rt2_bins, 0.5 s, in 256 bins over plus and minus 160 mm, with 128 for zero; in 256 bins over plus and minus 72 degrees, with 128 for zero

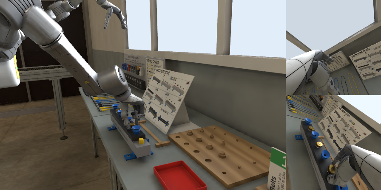R 476 -527 93, 1 -1 -100, 93 37 0, 21, tips 14 24 134, 16 77 135, 7 47 80, -11 43 71. L 674 -30 506, 0 0 -100, -100 0 0, 104, tips 9 10 133, 25 -112 135, 6 -113 135, -11 -113 131. Camera 85 -1242 415, 51 82 -24, 84 -54 -5

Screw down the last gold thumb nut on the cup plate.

0 127 129 127 128 128 153 203 128 128 128 128 128 128 128 128 128 128 128 128 128 128 128 128 128 128 0 128 128 128 128 128 128 128 128 128 128 128 128
